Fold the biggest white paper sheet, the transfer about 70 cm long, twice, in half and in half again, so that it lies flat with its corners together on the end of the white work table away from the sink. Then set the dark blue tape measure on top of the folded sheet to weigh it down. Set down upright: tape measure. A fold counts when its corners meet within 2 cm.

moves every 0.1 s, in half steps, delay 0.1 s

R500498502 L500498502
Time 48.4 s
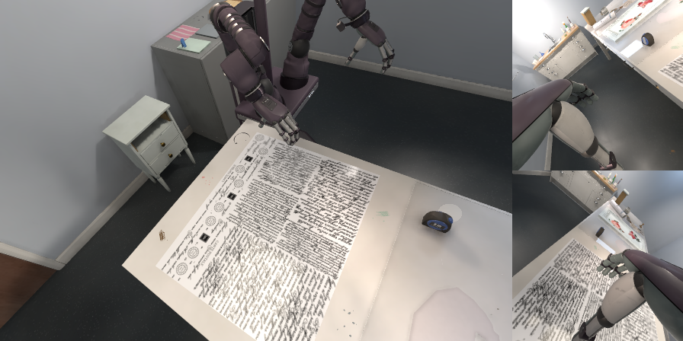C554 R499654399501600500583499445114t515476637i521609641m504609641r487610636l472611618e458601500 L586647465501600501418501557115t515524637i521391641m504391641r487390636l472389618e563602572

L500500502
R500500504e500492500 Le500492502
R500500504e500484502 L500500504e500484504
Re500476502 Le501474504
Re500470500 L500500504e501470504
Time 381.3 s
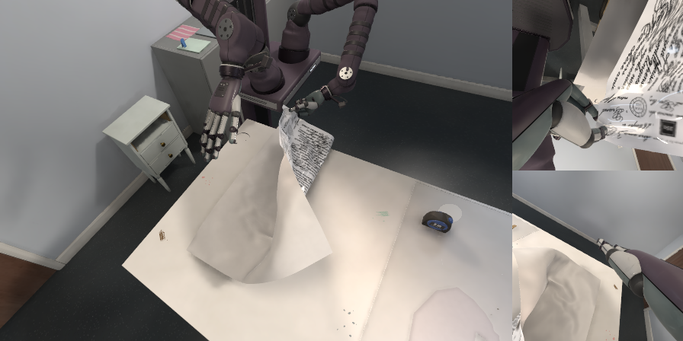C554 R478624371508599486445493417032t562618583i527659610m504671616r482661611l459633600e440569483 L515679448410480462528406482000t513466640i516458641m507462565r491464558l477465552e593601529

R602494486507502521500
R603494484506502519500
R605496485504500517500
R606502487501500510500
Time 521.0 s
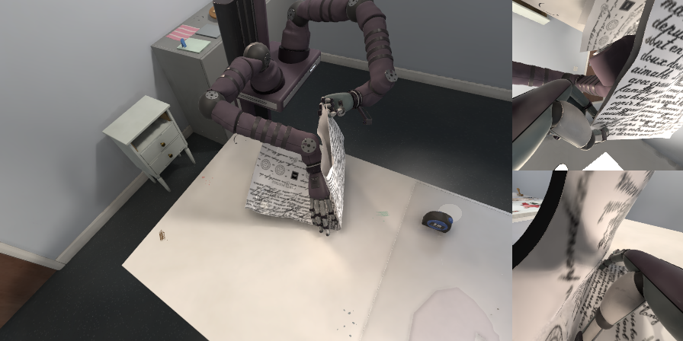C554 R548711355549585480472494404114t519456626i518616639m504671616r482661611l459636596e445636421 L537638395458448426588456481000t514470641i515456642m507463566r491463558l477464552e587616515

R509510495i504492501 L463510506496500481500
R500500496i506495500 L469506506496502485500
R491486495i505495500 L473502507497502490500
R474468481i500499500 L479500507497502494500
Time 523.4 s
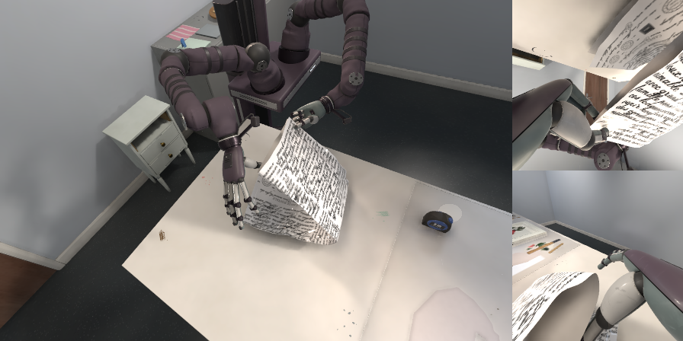C554 R483652343548585481471495404114t518457627i522615639m504671616r482661611l459636596e415613455 L513652398440461430565425486000t514471641i515457642m507463566r491463558l477464552e577607513

R444442515 L481516506499500490500
R464460512 L485512506499500492500
hold
hold
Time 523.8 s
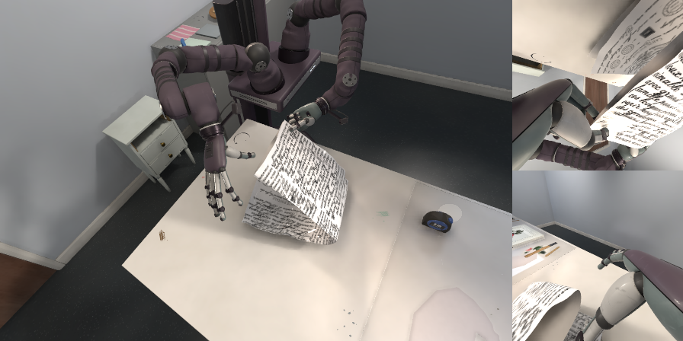C554 R474644345549585481472495404114t518457627i522615639m504671616r482661611l459636596e412613460 L510655399438464430561422487000t514471641i515457642m507463566r491463558l477464552e575606512

hold
hold
hold
hold
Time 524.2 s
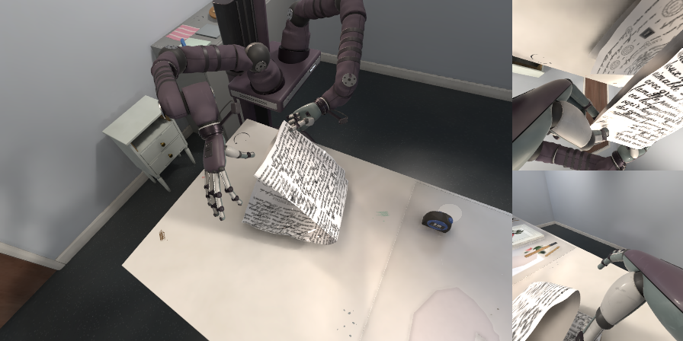C554 R474643345549585482472496404114t518457627i522615639m504671616r482661611l459636596e411613460 L510655399438464430560421487000t514471641i515457642m507463566r491463558l477464552e575606512

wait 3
L492508503499500496500
L484520502497500492500
L476532501496502487500
L474538501496502483500
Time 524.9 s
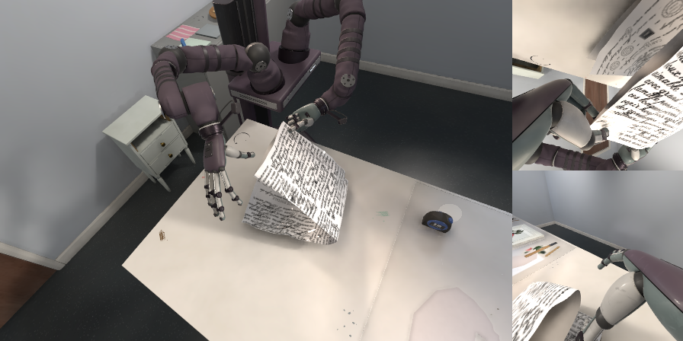C554 R474643345549585482472496404114t518457627i522615639m504671616r482661611l459636596e411613460 L508657399437465431559420487000t514471641i515457642m507463566r491463558l477464552e574606511

L472542501494502481500
L470546500495502479500
L470552498495502477500
L468556496495502477500
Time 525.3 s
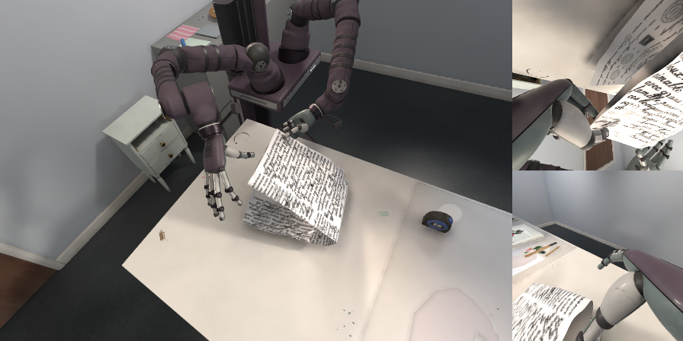C554 R474643345549585482472496404114t518457627i522615639m504671616r482661611l459636596e411613460 L503665399432470433549414489000t514471641i515457642m507463566r491463558l477464552e570608509

L470558496495502477500
L470560496495502477500
L472560499495502477500
L472558499495500479500
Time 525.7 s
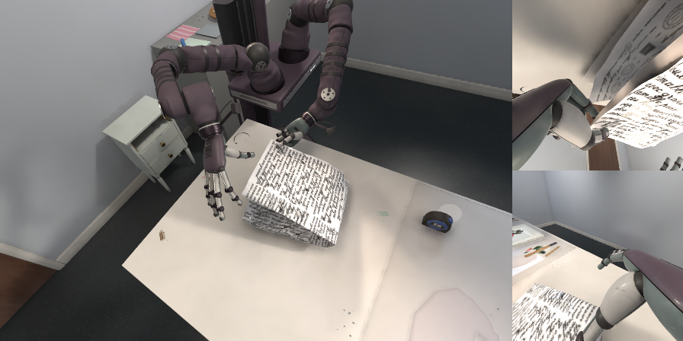C554 R474644345549585482472496404114t518457627i522615639m504671616r482661611l459636596e411613460 L498676397428477435537407491000t514471641i515457642m507463566r491463558l477464552e565610505

L476558497495500479500
L478556495494500481500
L482554496494502481500
L484550498496500483500
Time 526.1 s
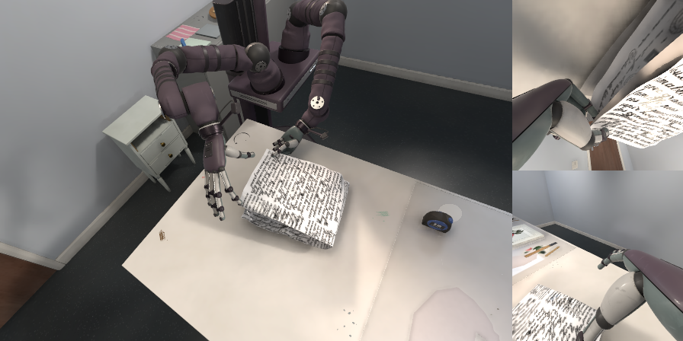C554 R474643345549585482472495404114t518457627i522615639m504671616r482661611l459636596e411613460 L493688396425485436523403495000t514471641i515457642m507463566r491463558l477464552e558615501

L488544499496500485500
L490534499497500488500
L494522499
hold
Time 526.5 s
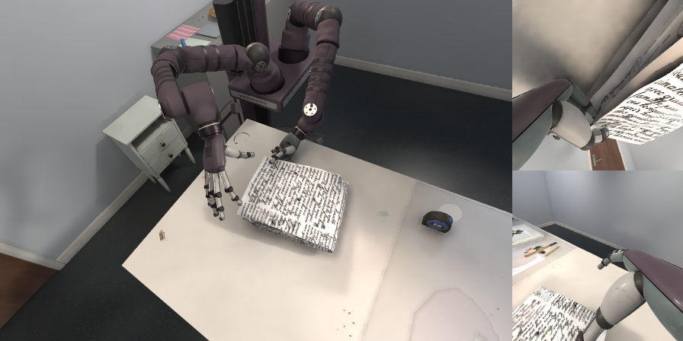C554 R474643345549585482472495404114t518457627i522615639m504671616r482661611l459636596e411613460 L491696396423490437515401497000t514471641i515457642m507463566r491463558l477464552e555617500

hold
hold
hold
L500498504498500500500
hold
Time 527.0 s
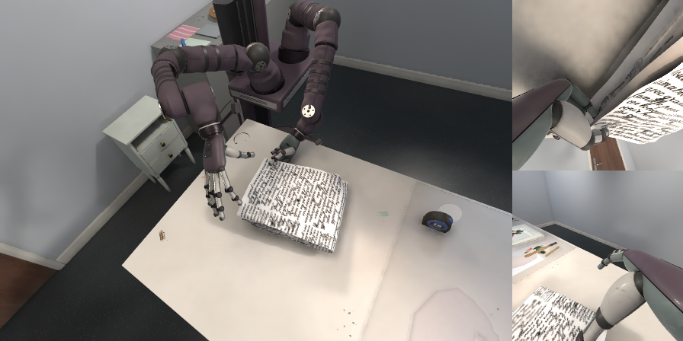C554 R474643345549585482472496404114t518457627i522615639m504671616r482661611l459636596e411613460 L490697395423491437514401497000t514471641i515457642m507463566r491463558l477464552e554618499

hold
hold
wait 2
R522498501500502500500
R547498498502504502500
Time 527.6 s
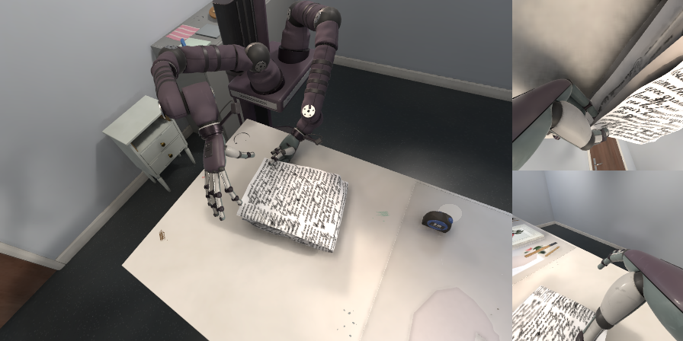C554 R475644345549585481471496404114t518457627i522615639m504671616r482661611l459636596e412613460 L490697396423491437514401498000t514471641i515457642m507463566r491463558l477464552e555618500

R571498495501504504500
R581500494501504506500
R589504495501504506500
R593510495501506506500 L500498502
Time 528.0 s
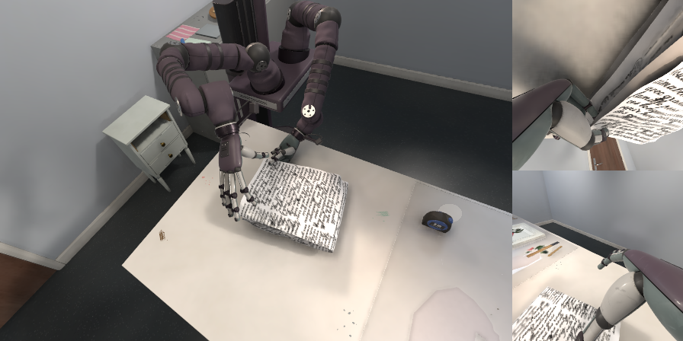C554 R486644344546587481469496405114t518457627i522615639m504671616r482661611l459636596e417608456 L490697395423491437514401498000t514471641i515457642m507463566r491463558l477464552e555618500

R597514496501506506500
R599520496501506506500
R599524496501506506500
R597530494501508508500
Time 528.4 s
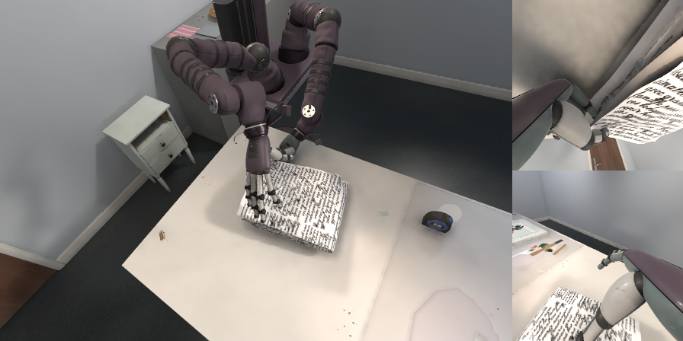C554 R506648342542589481466496406114t518457627i522615639m504671616r482661611l459636596e430600446 L490697395423491437514401498000t514471641i515457642m507463566r491463558l477464552e555618499

R591534495501508508500
R589540497501508508500
R583546500501508508500
R578550502501508508500
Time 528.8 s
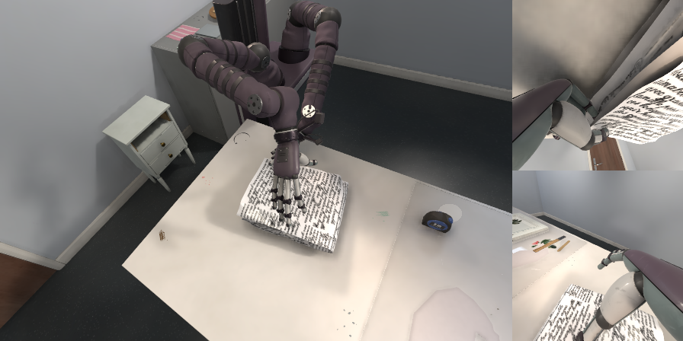C554 R522656341536591480461496408114t518457627i522615639m504671616r482661611l459636596e443598438 L490697395423491437514401497000t514471641i515457642m507463566r491463558l477464552e555618499

R570552505501508508500
R562554506501508508500
R552558506503506508500
R543560507503506508500
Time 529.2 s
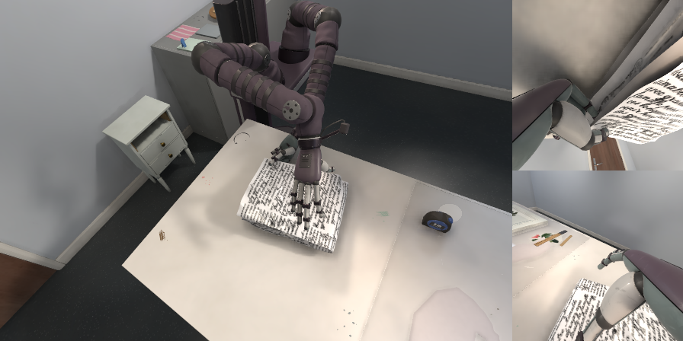C554 R532665341532593480458495410114t518457627i522615639m504671616r482661611l459636596e451600432 L490697395423491437514401497000t514471641i515457642m507463566r491463558l477464552e555618499

R535568508
R531578510501502504500
R525588509
R523594507500500504500
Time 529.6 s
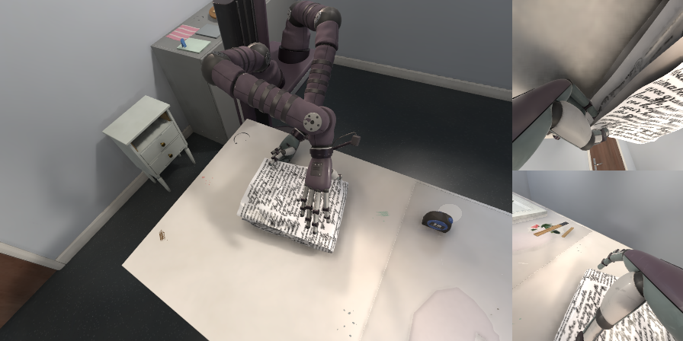C554 R539680342528594481456495410114t518457627i522615639m504671616r482661611l459636596e458607424 L490697395423491437514401497000t514471641i515457642m507463566r491463558l477464552e555618500

R520594504500500504500
R518590504
R516582504
R512576501500500500500
